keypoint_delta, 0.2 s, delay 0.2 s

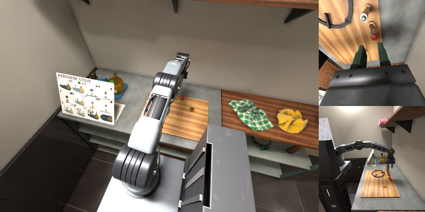R 137 654 717, 0 100 0, 29 0 96, 31. Base. Head -75 52. Camera 836, 0 79 61, 100 0 0

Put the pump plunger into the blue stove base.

R500520499501500500499500500 B500500500 E500500
